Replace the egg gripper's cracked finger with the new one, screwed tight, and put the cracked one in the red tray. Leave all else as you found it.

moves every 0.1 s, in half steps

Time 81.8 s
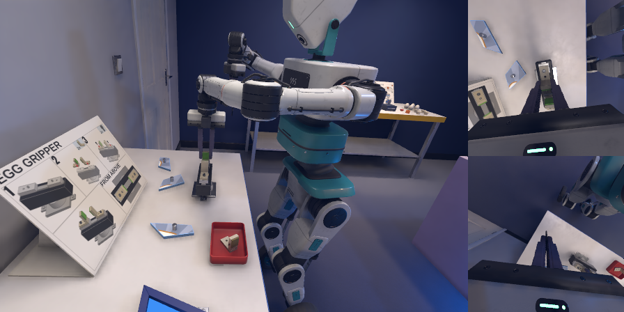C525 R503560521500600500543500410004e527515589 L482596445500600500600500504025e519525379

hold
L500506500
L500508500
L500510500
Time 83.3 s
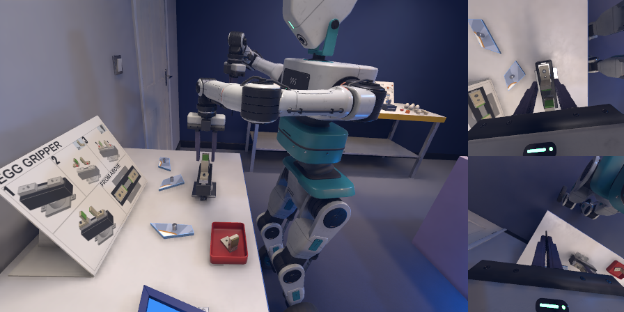C525 R503560521500600500543500410004e527515589 L482599445500600500600500504044e519526379

L500474500
R497500493 L500450500
R493502477500496500500 L500424500500498500500
R486508456500490500500 L515416483499496498500
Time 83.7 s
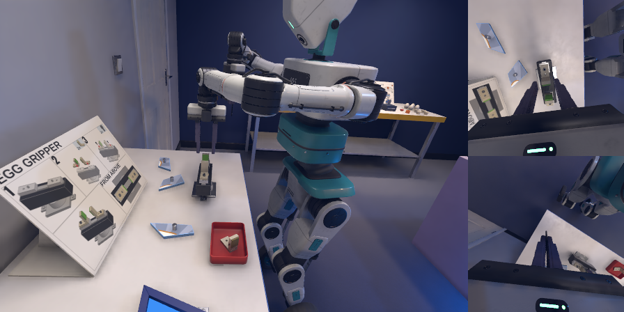C525 R503560520500600500543500410004e525514587 L482591445500600500600500504044e519521379

R479512433500486500500 L536424452499494498500
R469512411500484500500 L556442427500494500500
R465514395498480501500 L569460411500494500500
R464518389498478501500 L575472404499494498500
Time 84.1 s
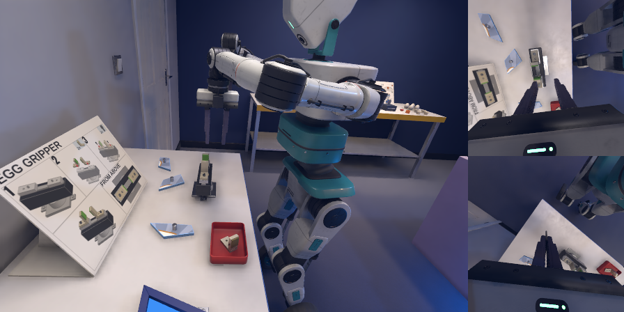C525 R496563501500600501555500417004e510511573 L493575431499600500600501509044e527515364

R464518387498478501500e435488401 L575474404499494498500e576488407
R463518385499476503500e445486395 L576476403
R463516385499476503500 L576476403499496498500
R461516386498478501500 L576474403498494496500
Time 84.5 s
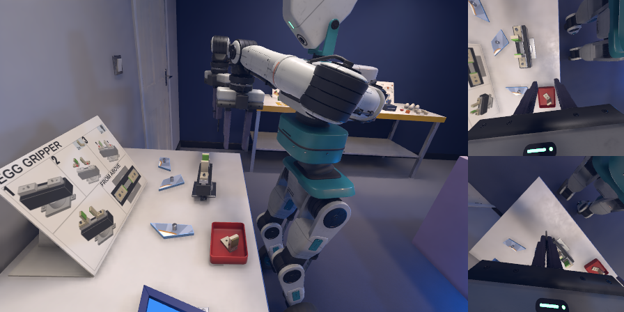C525 R489567476501600501569500428004e497509549 L510569409498600500599501513044e546514344

R460516389496478502500 L576474403498494496500
R467524401497480503500 L573476409499494498500
R472534418499484503500 L565480421499496498500
R482540447499490503500 L550484438499496498500
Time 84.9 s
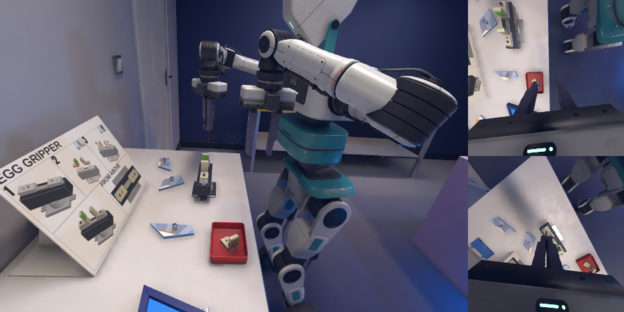C525 R482573454501600501579500439004e492512527 L525564390499600500599501517044e569516332

R491538478 L532490458
R494526496496498502500 L519494477
L509498490
hold
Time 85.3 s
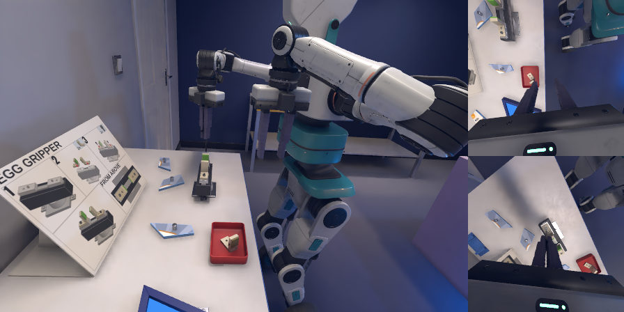C525 R480579451500600500580500440004e491515525 L530562384499600500598501518044e577518329

L500500500
hold
hold
hold
hold
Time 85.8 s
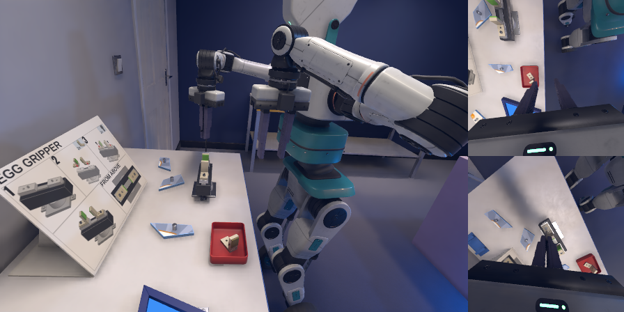C525 R480579451500600500580500440004e491515526 L530562384500600500598500518044e577518330

R499510498
R497522499
R497524497
R497520499
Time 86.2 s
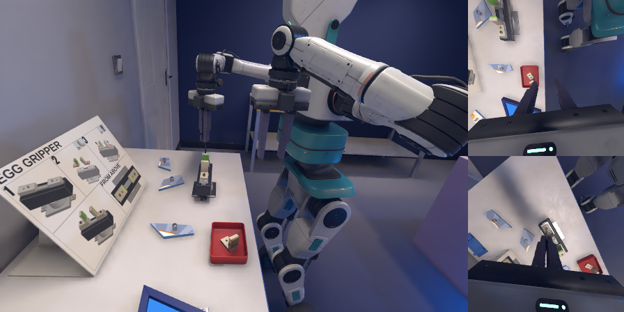C525 R480582451500600500580500440004e491517525 L530562384500600500598500518044e577518330

R499514498
R497508499
hold
R500500500
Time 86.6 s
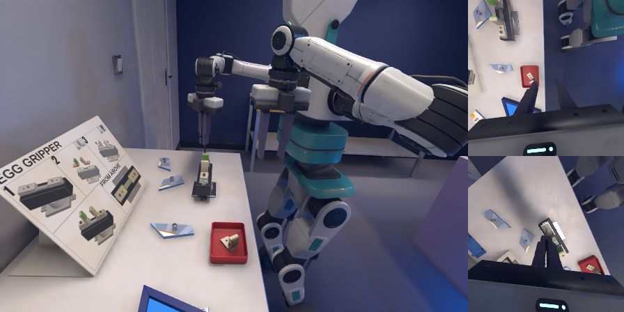C525 R479584450500600500580500440004e491518525 L530562384500600500598500518044e577518330

hold
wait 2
R504500505
R506502508
R505504507
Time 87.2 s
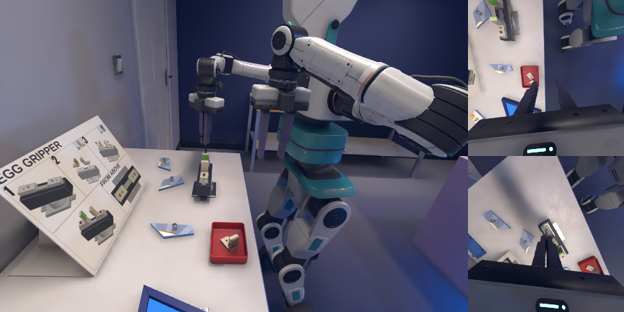C525 R480584452500600499580500440004e491518526 L530562384500600500598500518044e577518330

R504504505
hold
R500504500
R500508500
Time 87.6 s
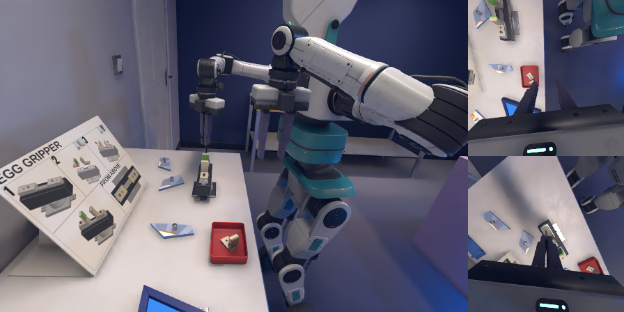C525 R481585452500600500580500440004e491518527 L530562384500600500598500518044e577518330

R499510498502506499500
R498508501500544500500e501494502
R497504503500584500500
R498502505500602500500
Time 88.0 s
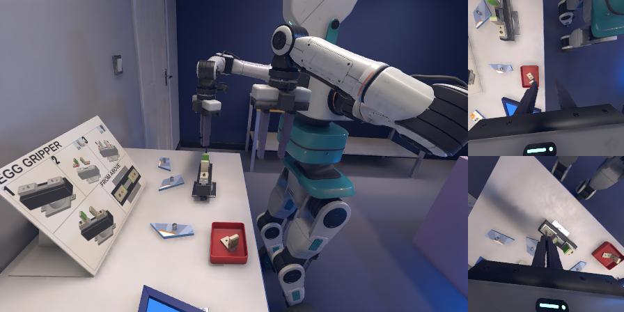C525 R480586452500600500548500412004e491517526 L530562384500600500598500518044e577517330

R496502506499604498500
R499502507497604499500
R501502508498606501500
R502502506500606500500
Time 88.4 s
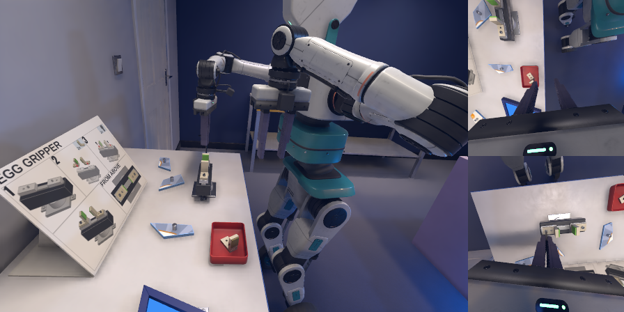C525 R480586454499600500471499404004e491517528 L530562384500600500598500518044e577517330

R503502507499604498500e502488504
R504502505499604498500
R506502504500604500500
R508502503500604500500
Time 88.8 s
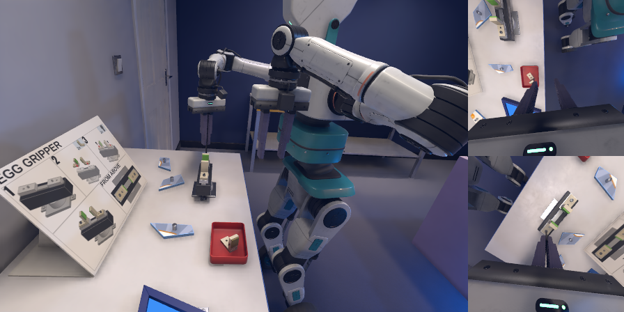C525 R481586455499600500411499454004e492514529 L530562384500600500598500518044e577517330

R507502501499606498500
R506502500499606498500
R506502500499604498500e502486495
R507502497500604500500
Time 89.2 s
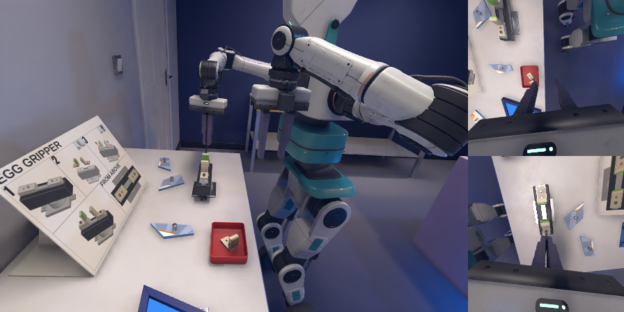C525 R482586455500600500405500532004e492512529 L530562384500600500598500518044e577517330

R507502497500606500500
R507502495500606500500
R504502494499604498500
R504500494499604498500
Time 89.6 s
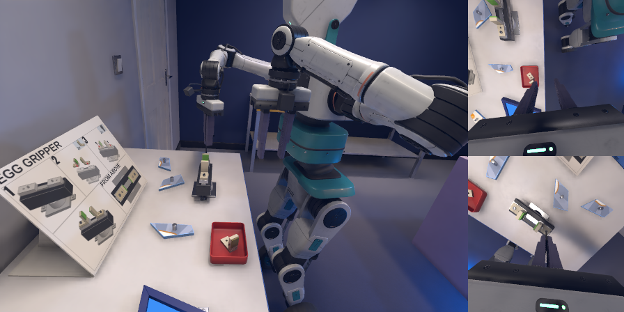C525 R483586454500600500449500586004e492510528 L530562384500600500598500518044e577518330

R503500492500604500500
R501500493500604500500
R501500493498606501500e504482494
R500500494498606501500
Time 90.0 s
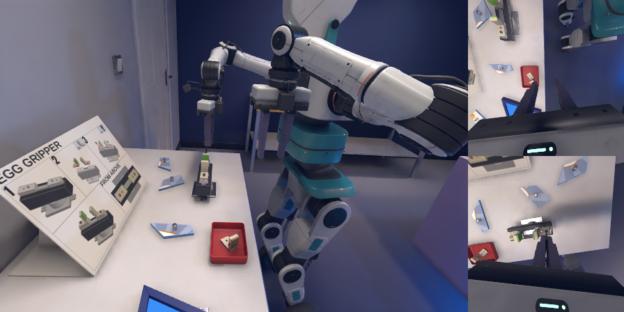C525 R483587453499600500535500594004e493507526 L530562384500600500598500518044e577517330

R498500494499604498500
R496500495499604498500
R496500495500598500500
R497500497500560500500
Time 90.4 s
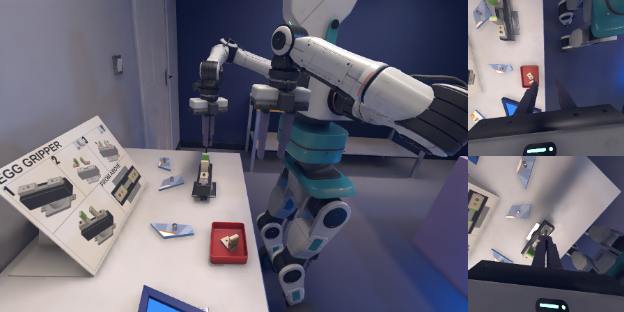C525 R483587452500600500589500546004e494504525 L530562384500600500598500518044e577517330

R499500498500520500500
hold
hold
R500494500499500498500
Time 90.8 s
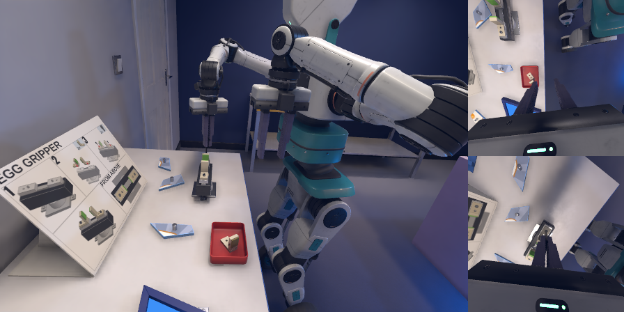C525 R482587452500600500590500543004e494504524 L530562384500600500598500518044e577517330

R500488500499492498500
R503488501500454500500
R503494503500416500500
R504498505500398500500e498508505
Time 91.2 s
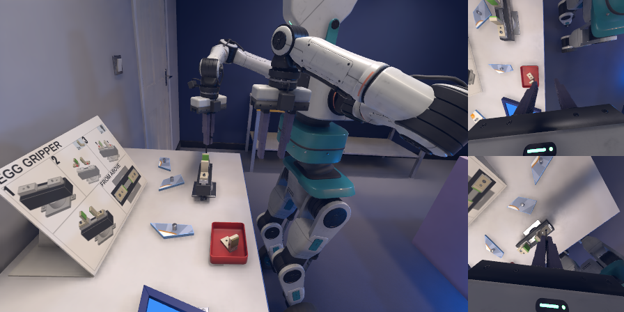C525 R483585452500600500571500570004e494505525 L530562384500600500598500518044e577517330

R502500506500394500500
R502500504500392500500
R500500504500392500500
R499500507500394500500
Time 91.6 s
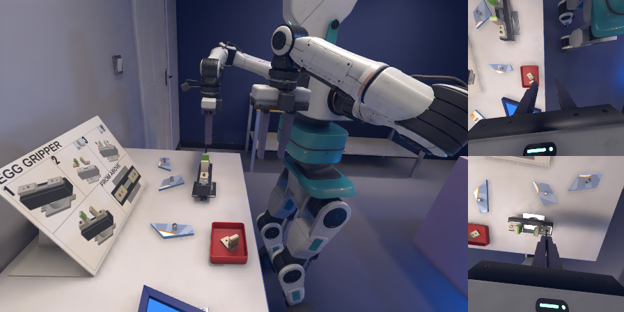C525 R483585453500600500497500600004e493508527 L530562384500600500598500518044e577517330

R498500505500394500500
R496500506500394500500
R495500504500392500500
R493500503500392500500e499506503
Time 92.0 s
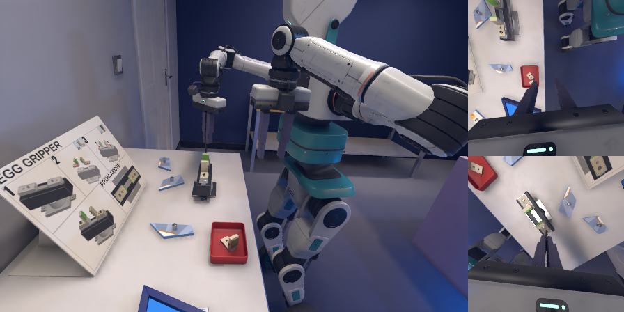C525 R483585454500600500425500567004e492511528 L530562384500600500598500518044e577517330

R492500501500394500500
R494500500500394500500
R493500499500392500500
R493500499500392500500
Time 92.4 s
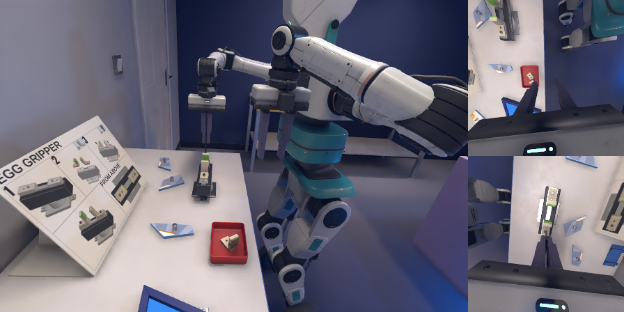C525 R481584454500600500402500481004e492513528 L530562384500600500598500518044e577517330

R492500497500392500500
R493500494500394500500
R495500493500394500500
R498500494501392502500e500502494
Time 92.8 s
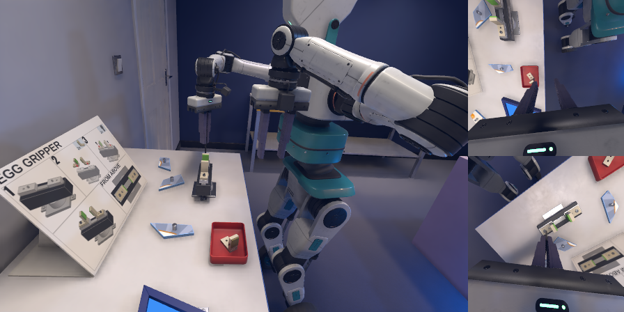C525 R479585453500600500447500415004e491516527 L530562384500600500598500518044e577517330

R497500493501392502500
R497500493500392500500
R499500492500394500500
R501500493500394500500
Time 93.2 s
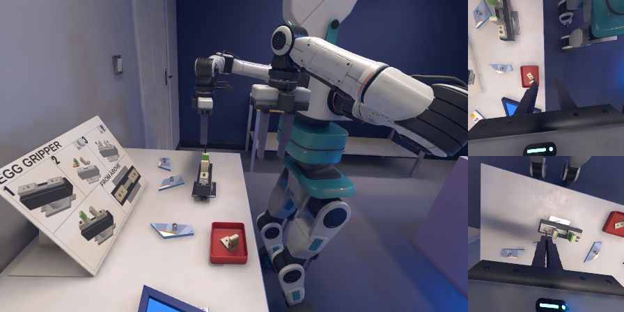C525 R479584451500600499525500403004e491517526 L530562384500600500598500518044e577517330

R503500492503392501500
R503500492501392502500
R504500494500400500500
R504500498500438500500
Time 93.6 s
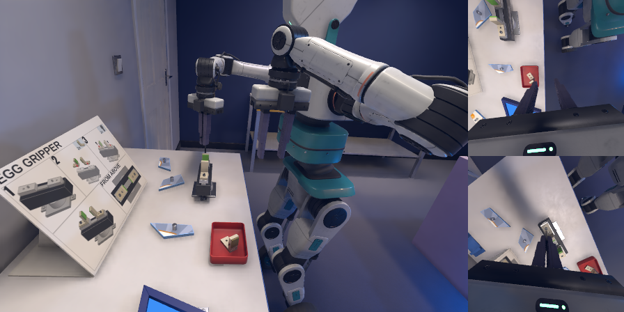C525 R480585450500600500585500447004e491519524 L530562384500600500598500518044e577517330

hold
R500500500500498500500
hold
hold
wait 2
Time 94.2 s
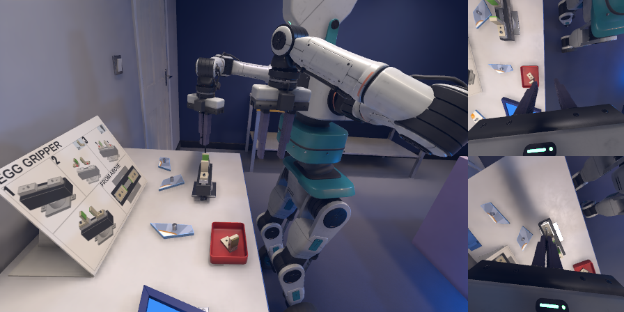C525 R480585450500600500586500450004e491519524 L530562384500600500598500518044e577517330

R502500506
R504502509
R504502509500498500500
R502504506
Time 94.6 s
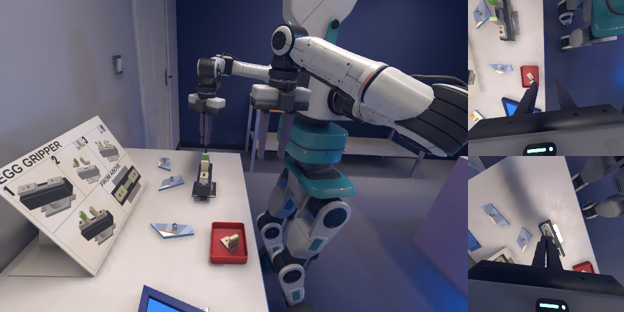C525 R481585452500600500587500450004e491519526 L530562384500600500598500518044e577517330

R501504502
R500504500
R500506500
R500510500500508500500
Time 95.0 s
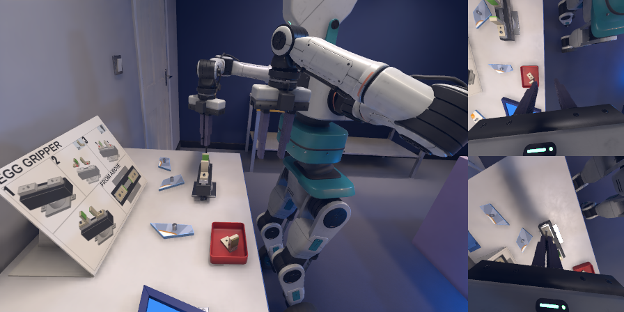C525 R481586452500600500587500450004e491520526 L530562384500600500598500518044e577517330

R498508501500546500500e501494502
R494502502500586500500
R495502504500604500500
R496502506500606500500
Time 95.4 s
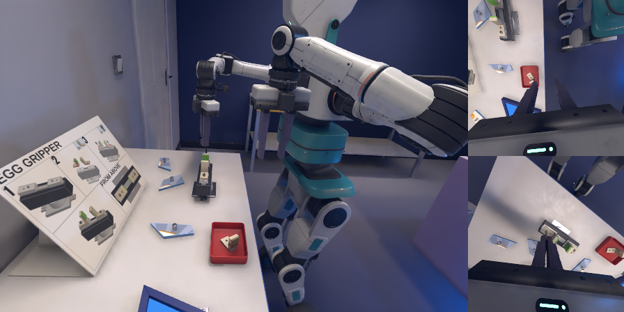C525 R480587452500600500540501408004e491518526 L530562384500600500598500518044e577518330

R499502507498608501500
R501502508498608501500
R499502507499608498500
R500502506499608498500e502488504
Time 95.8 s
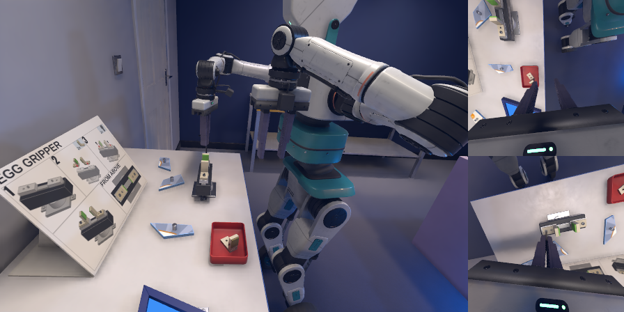C525 R480587454500600500460500408004e491518528 L530562384500600500598500518044e577518330

R504502505500608500500
R506502504501606502500
R506502504500606500500
R506502504497606499500
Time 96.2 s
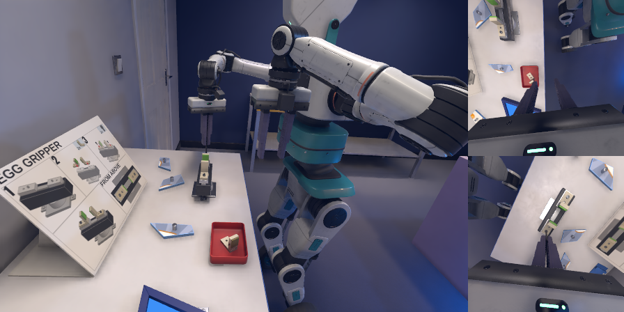C525 R481587455500600500406500466004e492515529 L530562384500600500598500518044e577518330

R508502503497608499500
R508502499500608500500
R507502497502606499500
R507502497500606500500e502486495
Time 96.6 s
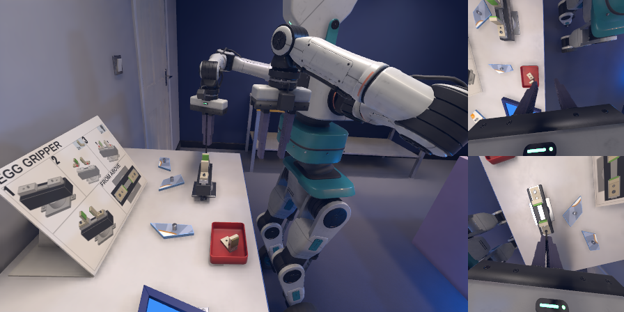C525 R482587455500600501411499546004e492514529 L530562384500600500598500518044e577517330

R506502498497608499500e503482497
R505502496497608499500
R504502494500606500500
R501500491502606499500
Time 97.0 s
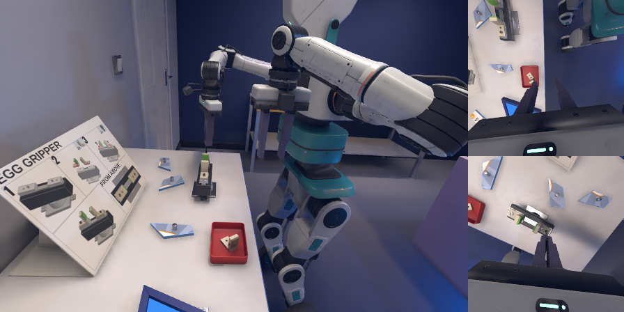C525 R483587454500600500472500596004e492511528 L530562384500600500598500518044e577518330

R501500493500608500500
R500500494498608501500
R500500494498606501500 L500500500
R497500493500606500500
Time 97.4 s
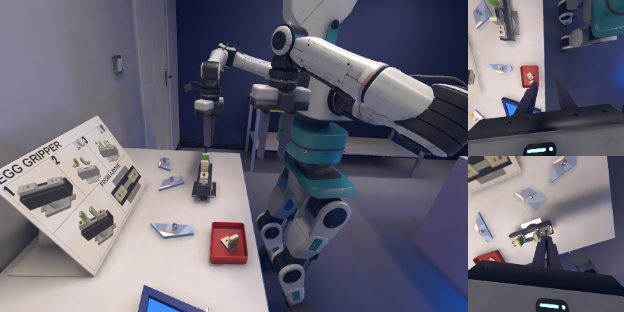C525 R483587452500600500551501586004e493509527 L530562384500600500598500518044e577518330

R495500493500606500500
R496500495500600500500
R497500497500562500500
hold
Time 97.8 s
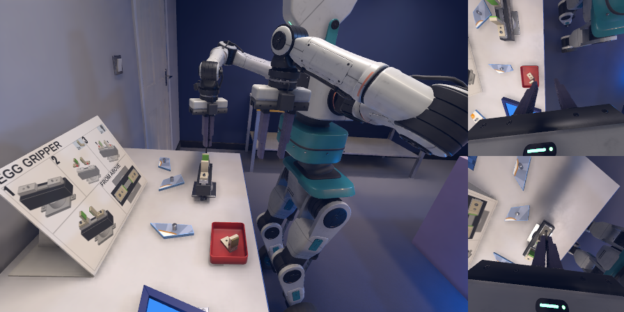C525 R482587452500600500590500544004e493507525 L530562384500600500598500518044e577518330

hold
R500500500498500501500
hold
hold
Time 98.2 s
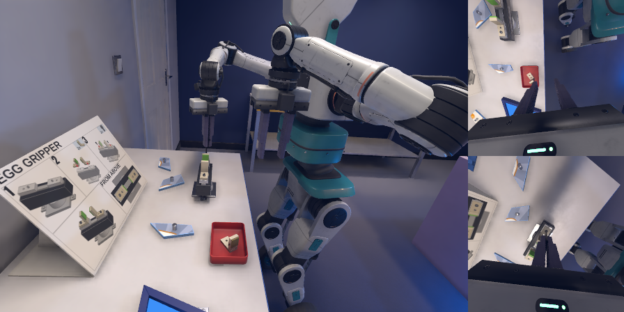C525 R482587452499600500590501544004e493507525 L530562384500600500598500518044e577518330

R500494500
R500488500500494500500
R503486501500456500500
R503494503500414500500
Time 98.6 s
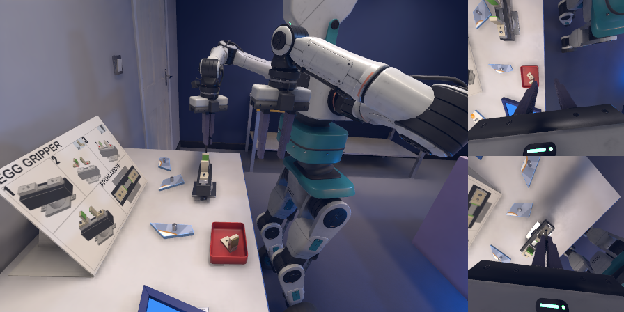C525 R483585452500600500583501556004e493506526 L530562384500600500598500518044e577518330

R503500503502396499500e498508505
R502500504502394499500
R502500506500394500500
R500500506500392500500
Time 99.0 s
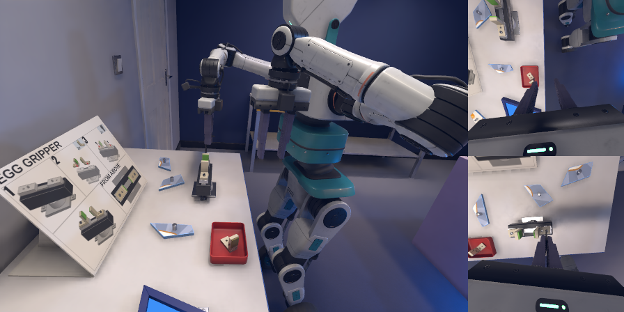C525 R483585453500600500507500600004e493509527 L530562384500600500598500518044e577517330

R499500507500392500500
R496500506500394500500
R495500504500394500500
R495500504500392500500
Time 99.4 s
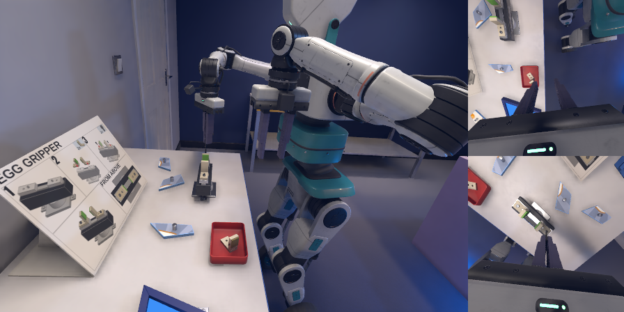C525 R482585454500600500432500573004e492512528 L530562384500600500598500518044e577517330

R494500502500392500500e500504504
R494500502500394500500
R492500501500394500500
R491500499500392500500
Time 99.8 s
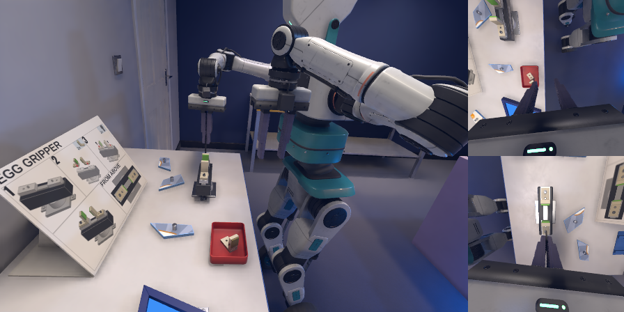C525 R481585454500600500400500501004e492514529 L530562384500600500598500518044e577517330

R492500497500392500500
R496500495501392502500
R496500495501394502500
R494500496500394500500
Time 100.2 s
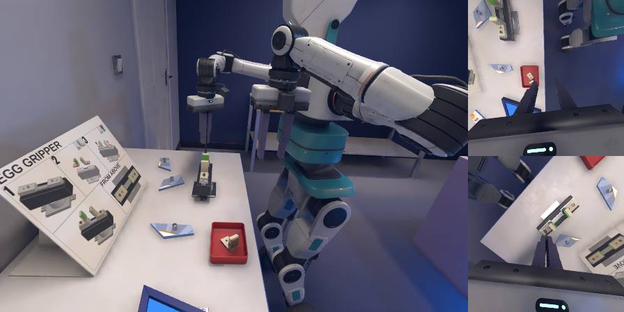C525 R480585454500600500431500427004e491516528 L530562384500600500598500518044e577517330

R495500493500392500500
R496500491502392499500
R498500490503392501500e500500489
R499500492500394500500e500500496
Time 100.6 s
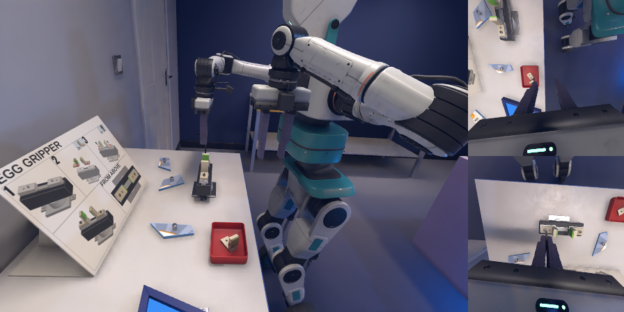C525 R479585452500600500507500400004e491518526 L530562384500600500598500518044e577517330

R500500494500394500500e500504494
R501500493500392500500
R505500491501392502500
R507500495501400502500
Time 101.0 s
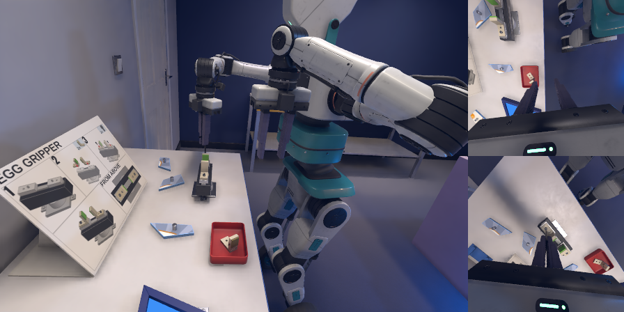C525 R479585450500600500570500429004e491519525 L530562384500600500598500518044e577517330

R504500498500438500500
hold
hold
R500500500500500500500
hold
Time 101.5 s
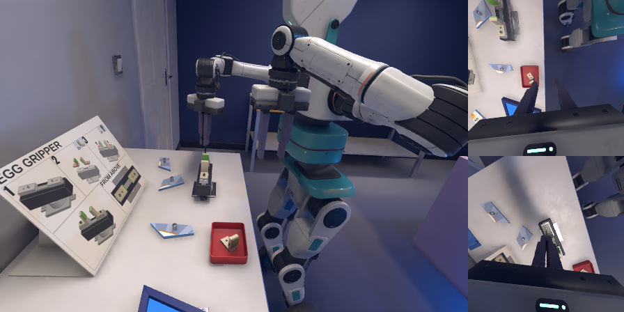C525 R480585450500600500587500451004e491519524 L530562384500600500598500518044e577517330

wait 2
R502500506
R504502509
R504502509
R504504505
